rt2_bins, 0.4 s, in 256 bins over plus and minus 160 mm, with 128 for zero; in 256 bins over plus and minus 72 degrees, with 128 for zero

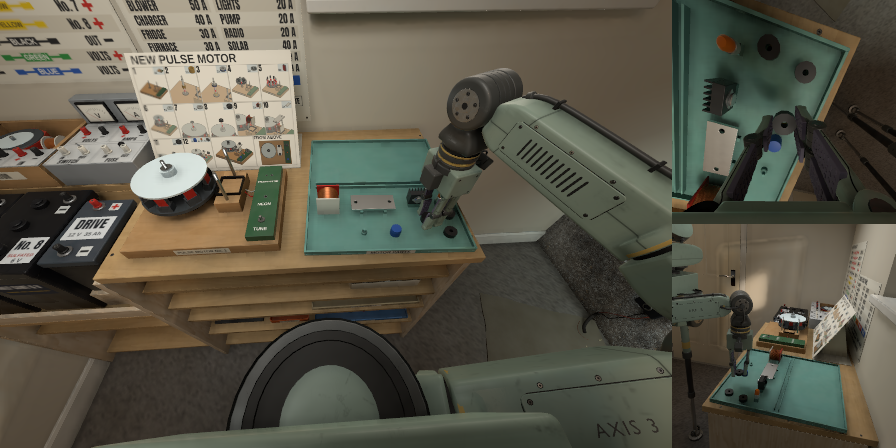R 561 -228 70, 1 0 -100, -96 -27 0, 27. Base. Head -3 52. Camera 231 -5 468, 62 -4 -78, -6 -100 0

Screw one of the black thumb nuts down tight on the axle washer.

0 145 205 151 128 129 167 218 128 128 128 128 128
